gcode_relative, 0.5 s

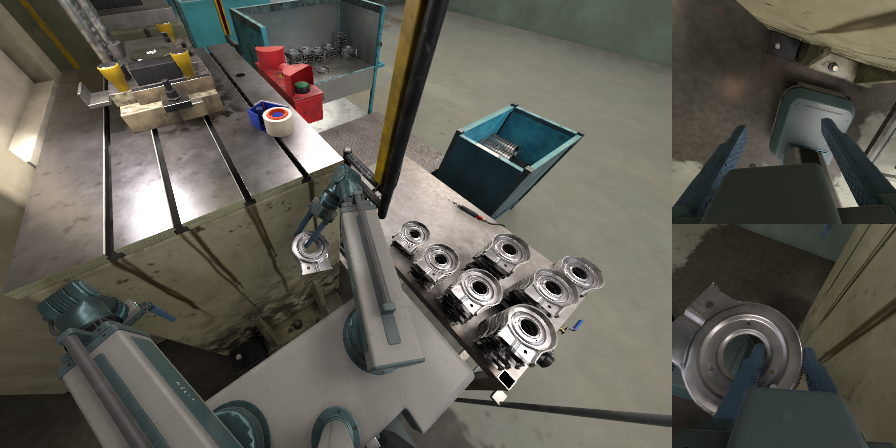R 403 -170 1019, -6 74 -67, 97 19 13, 40. L 411 308 941, -9 -4 -100, 35 -94 0, 80. Camera 22 -41 1630, 49 -33 -81, -56 -83 0

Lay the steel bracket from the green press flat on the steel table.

T1 G91 G1 X0.2 Y0.0 Z-49.5 A0.0 B0.0 C0.0 S30.7
T2 G91 G1 X0.1 Y-0.2 Z-49.7
